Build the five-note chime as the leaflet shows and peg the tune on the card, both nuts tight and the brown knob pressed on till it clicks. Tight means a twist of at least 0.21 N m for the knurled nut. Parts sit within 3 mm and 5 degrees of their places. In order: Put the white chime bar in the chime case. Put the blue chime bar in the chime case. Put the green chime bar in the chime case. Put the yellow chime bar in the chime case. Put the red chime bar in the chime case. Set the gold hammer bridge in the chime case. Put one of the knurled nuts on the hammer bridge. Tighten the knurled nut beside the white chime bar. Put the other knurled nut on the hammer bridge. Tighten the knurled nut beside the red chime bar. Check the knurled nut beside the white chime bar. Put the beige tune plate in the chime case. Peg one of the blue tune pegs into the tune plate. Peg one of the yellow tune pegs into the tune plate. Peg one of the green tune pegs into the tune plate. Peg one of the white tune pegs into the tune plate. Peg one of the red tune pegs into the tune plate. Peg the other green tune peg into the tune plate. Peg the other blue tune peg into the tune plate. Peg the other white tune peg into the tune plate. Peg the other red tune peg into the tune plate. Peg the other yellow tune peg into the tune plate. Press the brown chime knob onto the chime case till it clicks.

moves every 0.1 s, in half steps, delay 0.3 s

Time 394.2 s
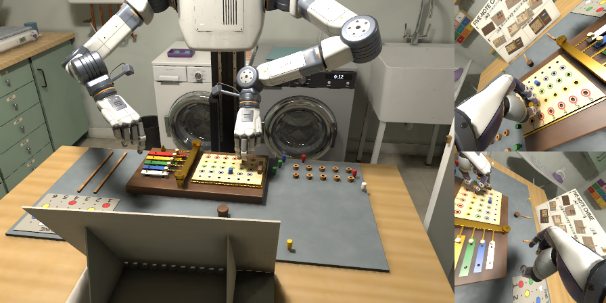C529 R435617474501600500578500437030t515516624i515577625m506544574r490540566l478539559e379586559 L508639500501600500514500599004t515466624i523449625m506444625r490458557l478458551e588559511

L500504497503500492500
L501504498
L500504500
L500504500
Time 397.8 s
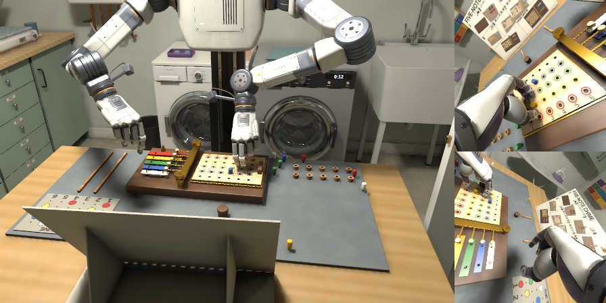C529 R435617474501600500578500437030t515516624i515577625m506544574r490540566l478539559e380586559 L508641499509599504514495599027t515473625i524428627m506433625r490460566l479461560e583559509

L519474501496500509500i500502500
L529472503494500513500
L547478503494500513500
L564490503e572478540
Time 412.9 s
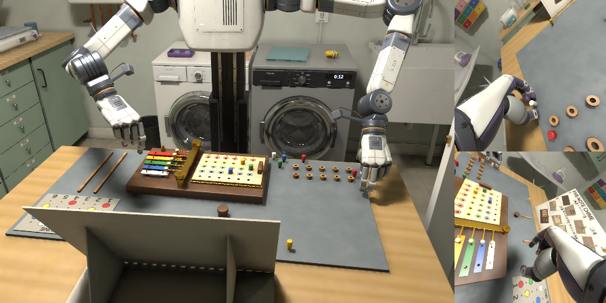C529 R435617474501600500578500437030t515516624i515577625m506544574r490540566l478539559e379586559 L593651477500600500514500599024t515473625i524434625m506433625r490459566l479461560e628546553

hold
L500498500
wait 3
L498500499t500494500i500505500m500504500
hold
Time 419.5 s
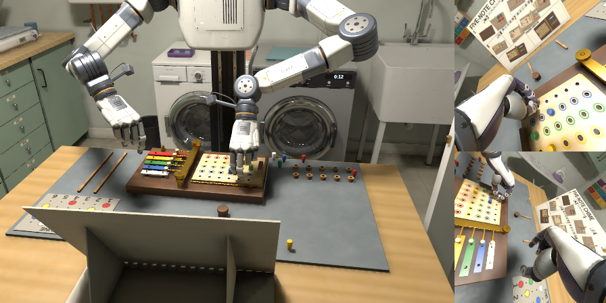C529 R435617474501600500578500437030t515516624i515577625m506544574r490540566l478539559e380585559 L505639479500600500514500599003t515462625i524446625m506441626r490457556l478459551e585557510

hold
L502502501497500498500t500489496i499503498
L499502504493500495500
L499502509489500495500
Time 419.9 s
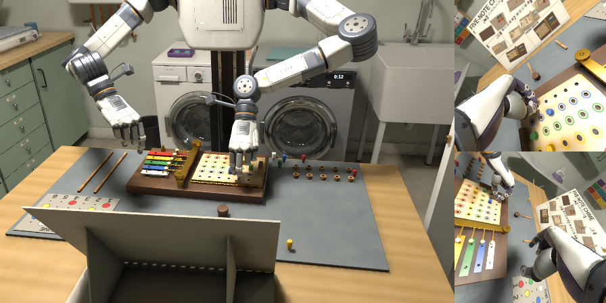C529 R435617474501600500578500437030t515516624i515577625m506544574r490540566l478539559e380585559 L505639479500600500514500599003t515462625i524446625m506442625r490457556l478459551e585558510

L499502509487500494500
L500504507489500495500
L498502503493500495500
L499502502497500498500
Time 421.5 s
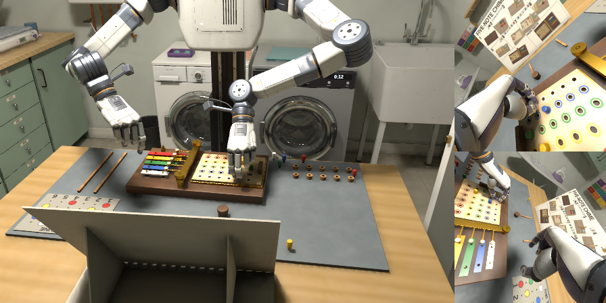C529 R435617474501600500578500437030t515516624i515577625m506544574r490540566l478539559e380586559 L505642480505599490514509599003t515462624i524446624m506441625r490457556l478459551e582561509

hold
hold
Lt500495498i500502499m500504498
Lt499500500i500501500m500501500
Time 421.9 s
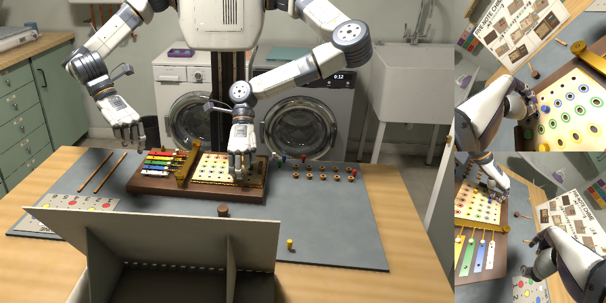C529 R435617474501600500578500437030t515516624i515577625m506544574r490540566l478539559e380586559 L505643480505599490514509599003t515462624i524446624m506441625r490457556l478459551e582562509

Lt500502500i500498500m500498500
Lt500504500i500495500m500496500
Lt500511500i501489501m500491500r500501502l500501501
Lt500512500i501488501m500491500r501503503l501503503
Lt500511500i499493501m500497500r500502506l501502505
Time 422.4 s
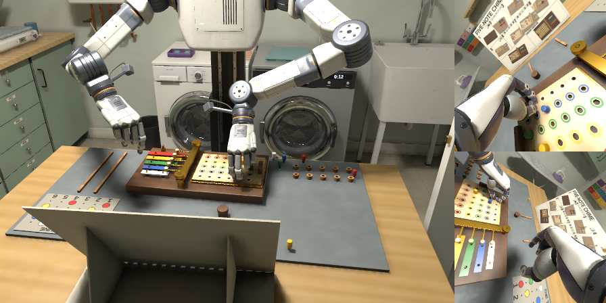C529 R435617474501600500578500437030t515516624i515577625m506544574r490540566l478539559e380586559 L505643480505599490514509599005t515463624i524446625m507440626r490457556l478459551e582562509

L500502500t500508500i499498500r500501504l500501503
Lt500506500r500500503l500500502
Lr500500502l500499503
L500500500t500503501r500500502
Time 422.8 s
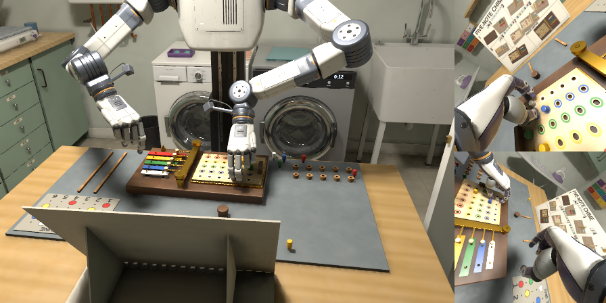C529 R435617474501600500578500437030t515516624i515577625m506544574r490540566l478539559e380586559 L505643480505599490514509599024t515471624i525434625m507431626r490460558l479461553e582561509

L500498500t500502501r500500502l500500503
L500492500t500501501r500500502
L502486501r500500502
L502478501t500497500
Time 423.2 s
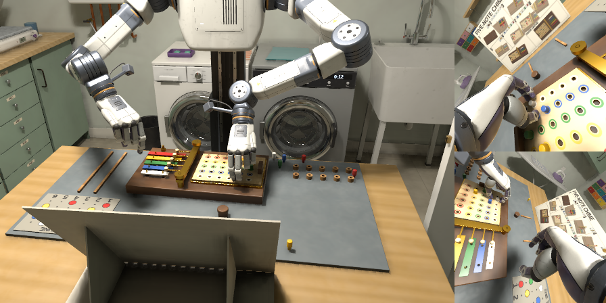C529 R435617474501600500578500437030t515516624i515577625m506544574r490540566l478539559e380586559 L505643480505599490514509599027t515475624i524434625m507433625r490460563l478461557e582561509

L503476500t500496500
L503474500502500501500
L506476502505500503500
L511476508511500505500e525474506
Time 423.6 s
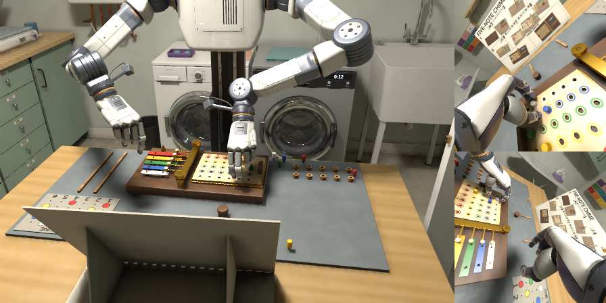C529 R435617474501600500578500437030t515516624i515577625m506544574r490540566l478539559e380586559 L505641480505599490514509599028t515477625i524434625m507433625r490460565l478461559e583560509

L524474514514500508500e538470512
L539476525513500506500e551472521
L555490536e561484531
L562498543503500502500e562490536
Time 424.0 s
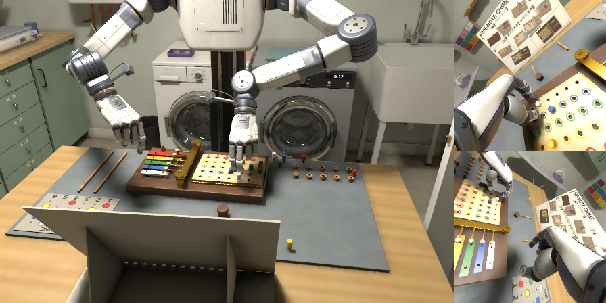C529 R435617474501600500578500437030t515516624i515577625m506544574r490540566l478539559e380586559 L506636481503600494514506599024t515473625i524434625m507433625r490460566l478461559e586557510

L564502547
L564502545
L562502543
L562502543
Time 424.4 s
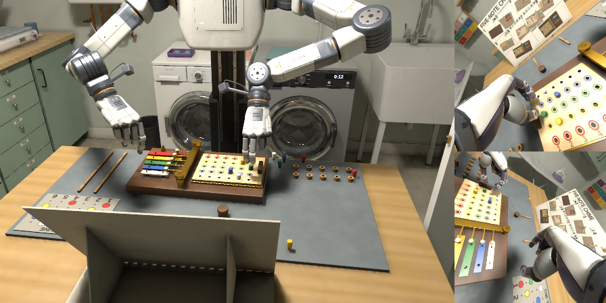C529 R435617474501600500578500437030t515516624i515577625m506544574r490540566l478539559e380586559 L516633488500600499514501599024t515473625i524434625m507433625r490460566l478461559e597553515

L564502545
L564502545e555484561
L564502545e553480561
L562504548
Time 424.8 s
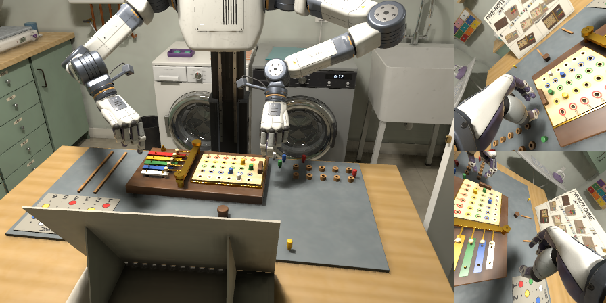C529 R435617474501600500578499437030t515516624i515577625m506544574r490540566l478539559e380586559 L528633497500600500514500599024t515473625i524434625m507433625r490460566l478461559e609552525

L561506550
L561504550
L562504548
L558516543
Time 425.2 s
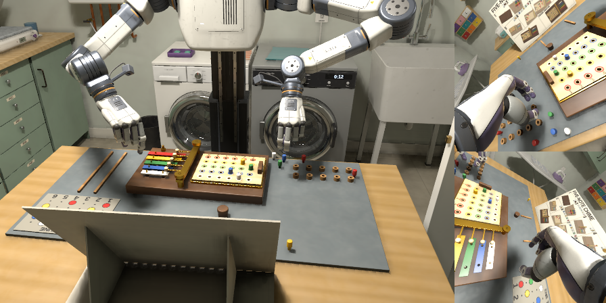C529 R435617474501600500578499437030t515516624i515577625m506544574r490540566l478539559e380586559 L540633505500600500514500599024t515473625i524434625m507433625r490460566l478461559e620549538

L546536535
L533554523
L516558511
L508554503
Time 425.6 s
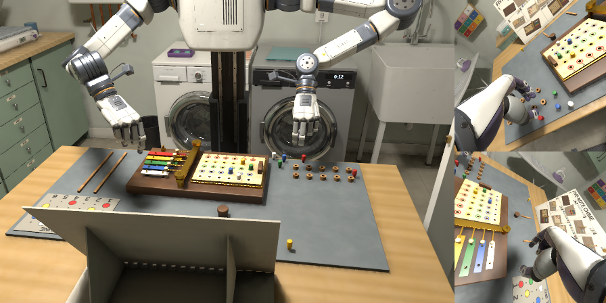C529 R435617474501600500578499437030t515516624i515577625m506544574r490540566l478539559e379586559 L553635515500600499514501599024t515473625i524434625m507433625r490460566l478461559e629546554

L502544501
L500532500
L500520500
L500514500
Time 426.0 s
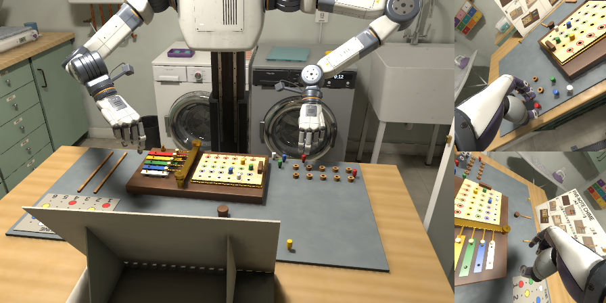C529 R435617474501600500578500437030t515516624i515577625m506544574r490540566l478539559e380586559 L558645519500600500514500599024t515473625i524434625m507433625r490460566l478461559e629549555

hold
L500504500
hold
hold
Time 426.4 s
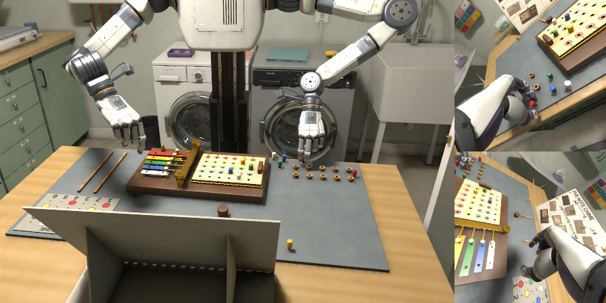C529 R435617474501600500578500437030t515516624i515577625m506544574r490540566l478539559e380586559 L558650519500600500514500599024t515473625i524434625m507433625r490460566l478461559e627552553

hold
Lt500495500i500505500m500505500
hold
Lt500495500i500505500m500505500
Lt500495500i500505500m500505500
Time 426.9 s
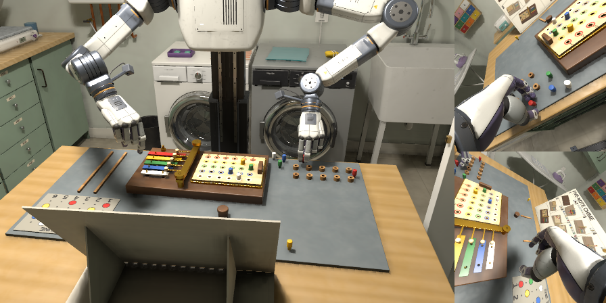C529 R435617474501600500578500437030t515516624i515577625m506544574r490540566l478539559e380586559 L558651519500600500514500599024t515473625i524434625m507433625r490460566l478461559e627552553

Lt500495500i500505500m500505500
Lt500495500i500505500m500506500
Lt500495500i500506500m500506500
Lt500500499i500506500m500500499
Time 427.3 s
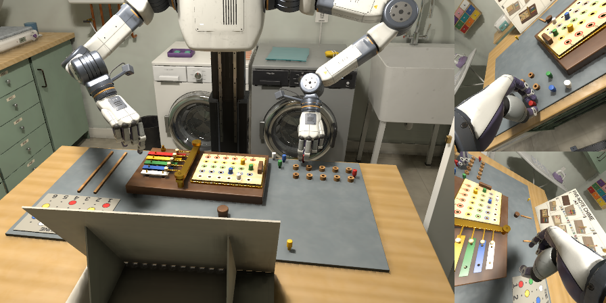C529 R435617474501600500578500437030t515516624i515577625m506544574r490540566l478539559e380586559 L558651519500600500514500599011t515466625i524441626m507440626r490460566l478461559e627552552

Lt500496499i499501500m500503499
Lt500491497i499502498m499504497r500500499
Lt501488497m499506498r500500497l501500497
Li499503498
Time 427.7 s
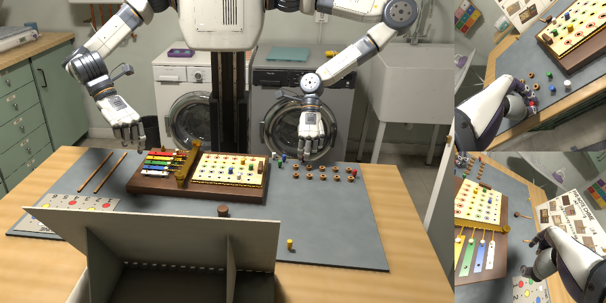C529 R435617474501600500578500437030t515516624i515577625m506544574r490540566l478539559e380586559 L558651519500600500514500599006t515465625i524446626m507443626r490460566l478461559e627552553

Lt501491497r500500497
Li499504499r500500497l501499498
Ll501499498
Lt500492498r500500497l500500498
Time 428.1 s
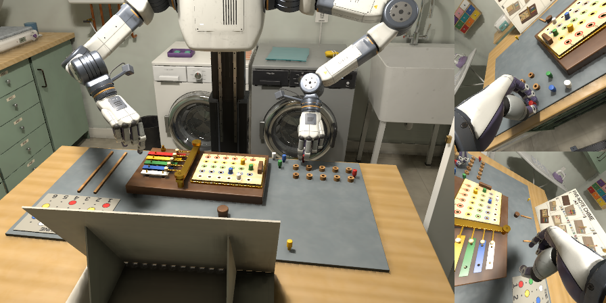C529 R435617474501600500578500437030t515516624i515577625m506544574r490540566l478539559e380586559 L558651519500600500514500599004t515463625i524445625m506443626r490460563l479461557e627552553

Ll500500498
hold
Lr500499498l500499498
hold
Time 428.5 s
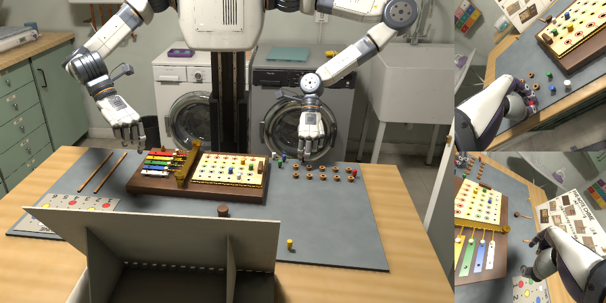C529 R435617474501600500578500437030t515516624i515577625m506544574r490540566l478539559e379586559 L558651519500600500514500599004t516463624i524445625m506443626r490460560l479460554e627552552

L500496500
L500492500r500499499l500499499
L501486498
L501480498
L498472499t499492497r499498499
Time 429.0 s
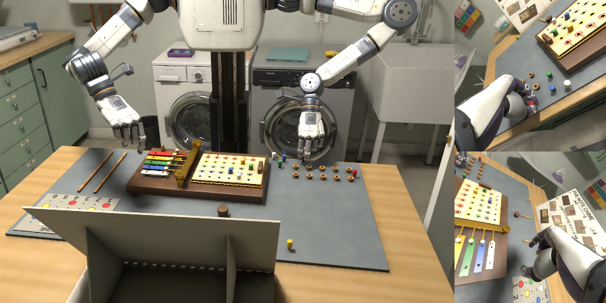C529 R435617474501600500578500437030t515516624i515577625m506544574r490540566l478539559e379586559 L558651519500600500514500599004t516463625i524445625m506443626r490459557l479459552e627552553

L497466500
L498466499
L497468500
L494464501
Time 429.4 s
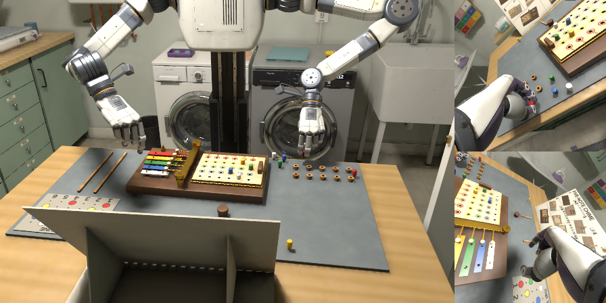C529 R435617474501600500578500437030t515516624i515577625m506544574r490540566l478539559e379586559 L558646519500600500514500599004t515463625i524445625m506443626r490458556l478458551e628550555

L491454499
L479448492
L462450488500498500500
L444468483
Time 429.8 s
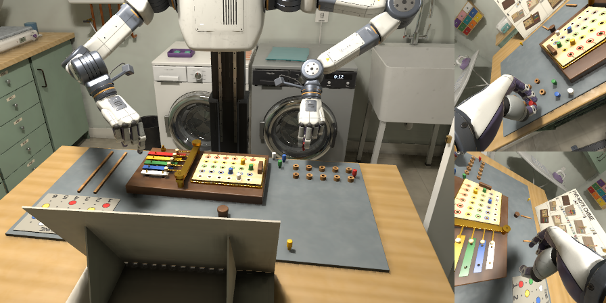C529 R435617474501600500578500437030t515516624i515577625m506544574r490540566l478539559e379586559 L557640519500600500514500599004t515463624i524445625m506443626r490457556l478458551e630547558

L434488479500496500500
L428500477500496500500
L426502477500496500500e438534403
L426502477500496500500e432532406
